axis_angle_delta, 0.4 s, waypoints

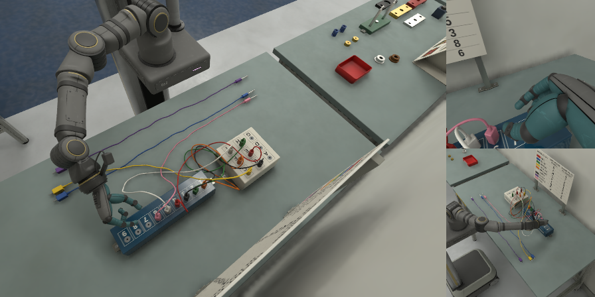R 591 -373 117, 52 58 -63, 73 -68 -4, 14, tips 13 21 104, 13 58 105, 5 37 62. Base. Camera 804 -329 747, -33 36 -87, 62 78 10

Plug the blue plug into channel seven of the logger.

position: -2.9 -3.9 0.8; rotation: -0.75 0.52 0.40 11.2; gripper: 1.1; thumb: 0.0 0.1 0.0; index: 0.0 -0.1 0.0; middle: 0.0 0.0 0.1
base: 0.0 0.0 0.0
